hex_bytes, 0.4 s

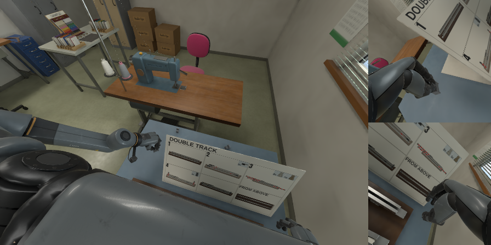R 369 617 -73, 0 100 0, 30 0 95, 29, tips 17 24 123, 26 69 125, 6 69 124, -13 40 67. L -157 626 283, 1 100 2, -82 2 -58, 0, tips 16 -37 123, 24 -52 125, 6 -54 124, -14 -42 57. Base. Camera 746, 0 81 59, 100 0 0

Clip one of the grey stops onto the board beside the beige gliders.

800800800800800800B308008008008008008008008008008008008009E2D917FE8307E12F5FFF800800800800800800800800800800800800800800800
